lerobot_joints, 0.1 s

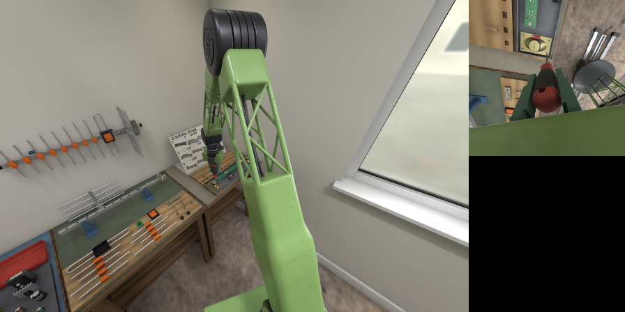R joints -7 31 116 0 32 38, 739 81 163, 0 0 -100, -51 -86 0, 32. Torso joints 615. Base. Camera 25 169 761, 79 -23 -56, -28 -96 0
{"j1.pos": -6.9, "j2.pos": 31.2, "j3.pos": 116.2, "j4.pos": -0.3, "j5.pos": 32.4, "j6.pos": 38.1, "grip.pos": 31, "t1.pos": 614.8, "forward.pos": 0.0, "left.pos": 0.0, "turn_left.pos": 0.0}

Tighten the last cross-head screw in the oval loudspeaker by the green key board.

{"j1.pos": -6.8, "j2.pos": 31.1, "j3.pos": 116.3, "j4.pos": -0.2, "j5.pos": 32.3, "j6.pos": 18.4, "grip.pos": 0, "t1.pos": 614.8, "forward.pos": 0.0, "left.pos": 0.0, "turn_left.pos": 0.0}
